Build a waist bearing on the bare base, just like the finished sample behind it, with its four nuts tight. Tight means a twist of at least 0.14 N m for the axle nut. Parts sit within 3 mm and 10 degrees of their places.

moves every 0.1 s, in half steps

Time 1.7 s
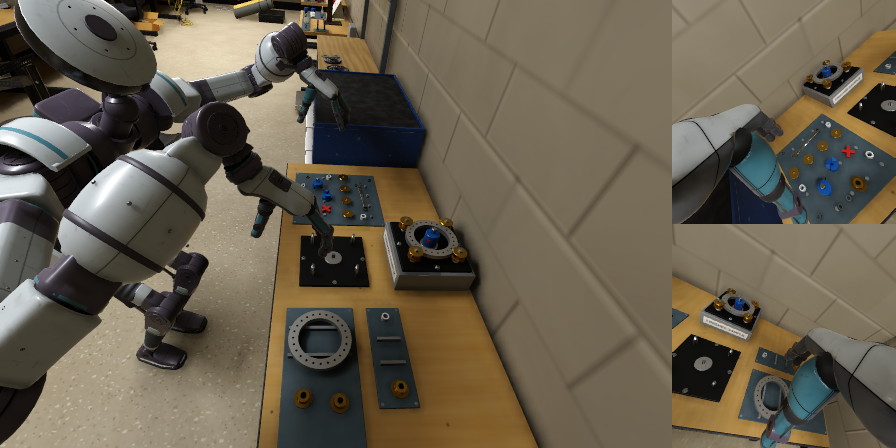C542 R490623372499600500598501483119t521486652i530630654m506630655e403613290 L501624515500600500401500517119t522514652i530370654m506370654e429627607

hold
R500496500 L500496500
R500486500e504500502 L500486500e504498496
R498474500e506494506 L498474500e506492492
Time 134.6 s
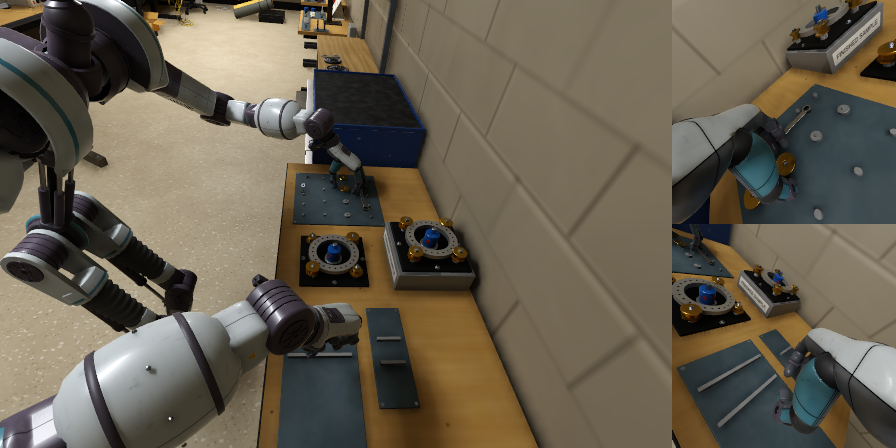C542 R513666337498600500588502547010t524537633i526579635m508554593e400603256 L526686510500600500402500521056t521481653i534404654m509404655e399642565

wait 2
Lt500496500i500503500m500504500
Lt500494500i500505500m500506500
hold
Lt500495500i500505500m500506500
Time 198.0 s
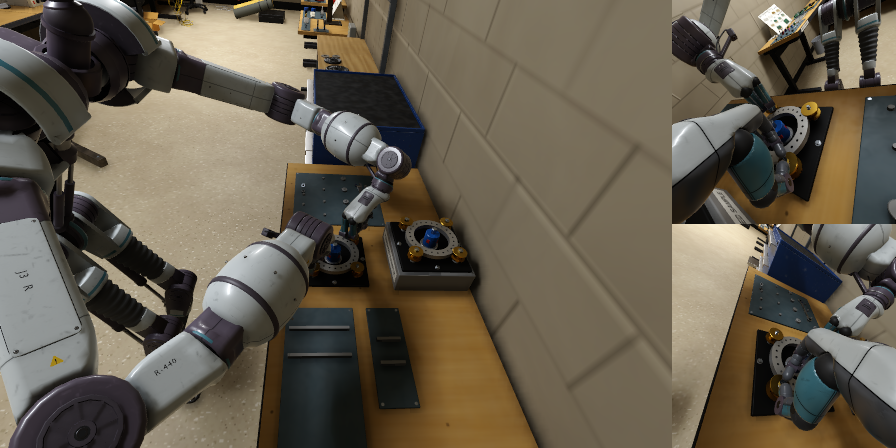C542 R503679403498600499543502590000t524544633i527571635m509556579e442614280 L531679436500600500570500571000t524458634i527431635m509444580e469615524

R500504502500576498500 L498502496502578500500
R500504502500578498500 L498502496502578500500
R500504502500584498500 L496502498502582500500e536472430
R500504500498592498500 L496502498502594500500
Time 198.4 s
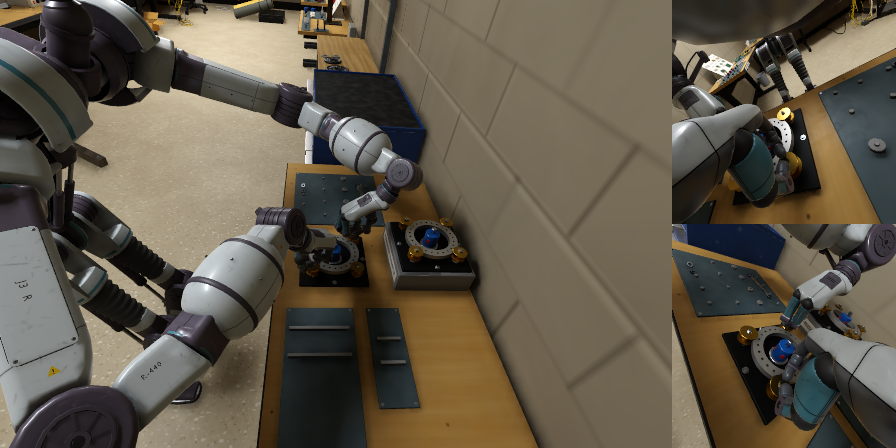C542 R502679402497600500585502553000t524544633i527571635m509556579e437622281 L531679436501600499598500522000t524458634i527431635m509444579e476611511

R500504500498600498500 L496502500502602500500
R500504500498606498500 L496504500504606500500e527468446
R500504502496610498500e534584598 L496504502504608500500
R500502502496584498500e537556584 L498502502504584500500
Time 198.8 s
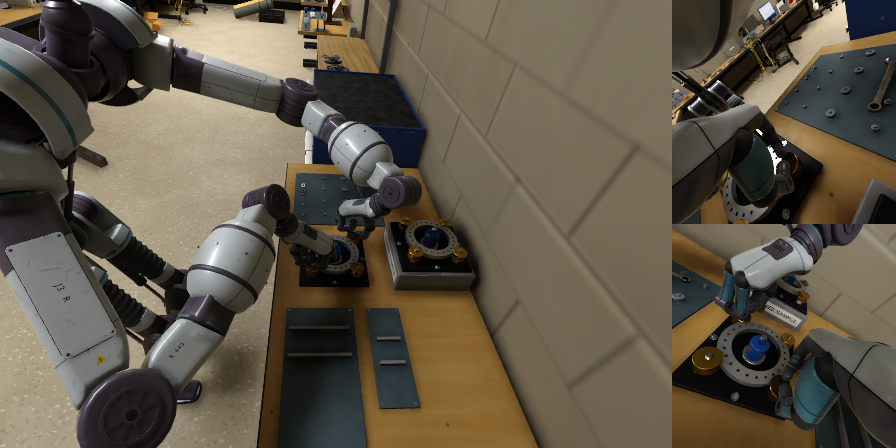C542 R501679402498600501598502482000t523544634i527571635m509556579e439638294 L530679436500600500587500450000t525458634i527431635m509444579e482604501

R502502502496542498500 L498502500502542500500
R504502500496512500500
hold
Li501506497m500500499
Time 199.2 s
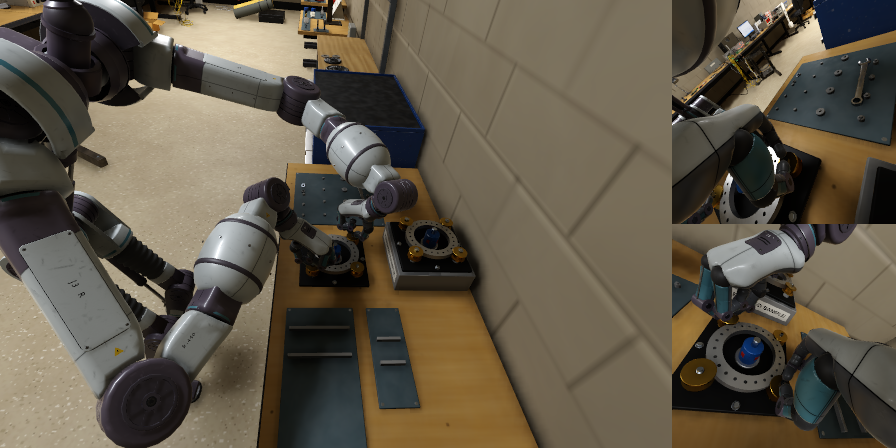C542 R501679402499600500596501473000t523544634i527571635m509556579e442641300 L530679437500600500581500442000t525458634i527431635m509444579e482602500

R504502500498498500500t501505498i500497499 L500502498500498502500t500495498i500503499
R504502500498494500500t500499500i500501500 L500502498500494502500t500501500i500501500m500500501e504490496
R504502500498488500500 L500502496500488500500i500499500m500500501e504490498
R504502500500480500500t500499500 L502502496500480498500
